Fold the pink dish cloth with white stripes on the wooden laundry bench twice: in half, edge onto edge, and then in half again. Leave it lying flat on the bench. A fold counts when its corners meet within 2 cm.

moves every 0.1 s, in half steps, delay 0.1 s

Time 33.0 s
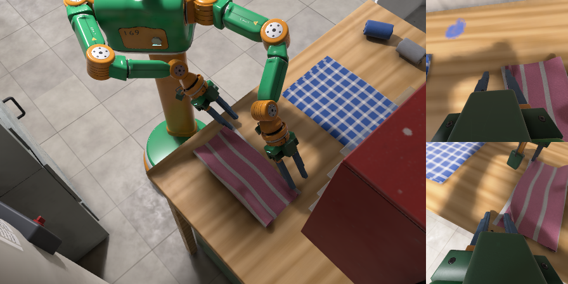C562 R510746399563571468456499410026e420691413 L554748348543576452425500434037e535686429

R498496511499498499496 L506496511
R496498510 L506496511
R493498510499498499500 L506496511
R489492515 L499488516503500503500
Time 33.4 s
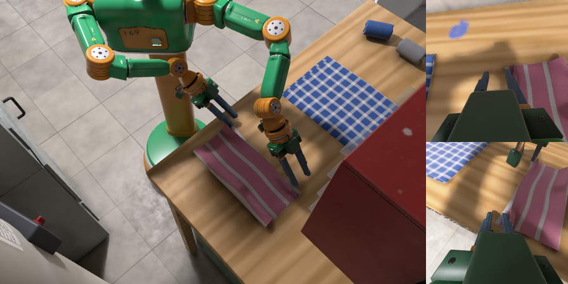C562 R510746401564570469457499410022e419691413 L556748350543576452425500434037e536686431

R482486519500502497503 L494478521506502503500
R477478522 L487466529503504503500
R474474525498502496500 L482460535503504503500
R473476524498502496500 L475464536504504504500
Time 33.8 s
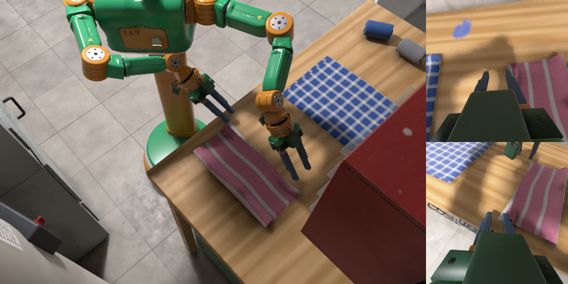C562 R506742404565569468457499410025e416689412 L554743354540578452424500435037e539685436

R474478517498504496503 L470474535507504504500
R478484507499506499500 L467484535509504505500
R479488497499506499500 L463490537510502507500
R475490488498508496500 L458490540512502508500
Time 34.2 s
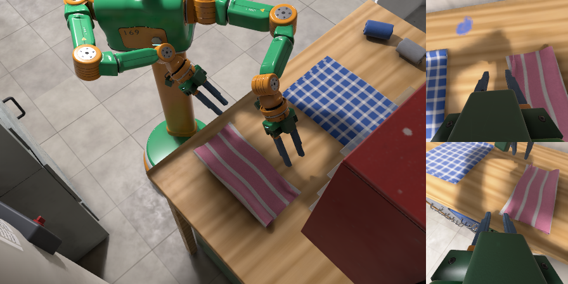C562 R501738407566567465454499411028e412688411 L548738361536582455422500437037e541685440

R469492480498508496503 L451488542512504508500
R464494477497508497500 L448488545512504508500
R464494475497508497500 L447490543510504507500
R462494473498508496500 L449496543510504507500
